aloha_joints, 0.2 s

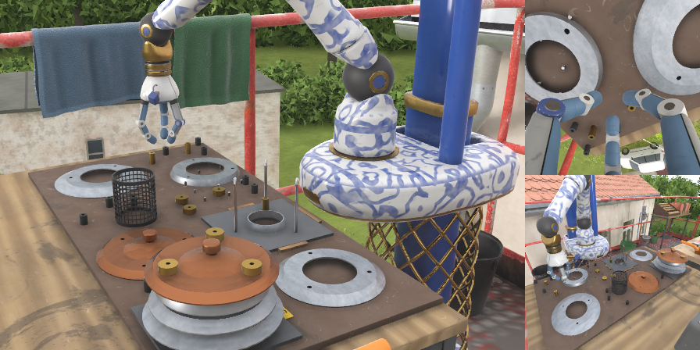R joints 12 35 -34 99 24 54 3, 436 -288 895, 0 1 -100, 51 -86 -1, 31, tips 0 -23 146, 20 12 146, -20 12 146. Torso joints 494. Base. Camera 955 1092 1361, -46 -81 -36, -87 50 0
[0.213, 0.614, -0.602, 1.724, 0.421, 0.946, 0.052, 0.22, 0.000, -0.023, 0.146, 0.020, 0.012, 0.146, -0.020, 0.012, 0.146, 0.494, 0.000, 0.000, 0.000]

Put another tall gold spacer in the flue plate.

[0.303, 0.703, -0.578, 1.599, 0.446, 0.975, 0.009, 0.22, 0.000, -0.023, 0.146, 0.021, 0.011, 0.146, -0.020, 0.012, 0.146, 0.494, 0.000, 0.000, 0.000]
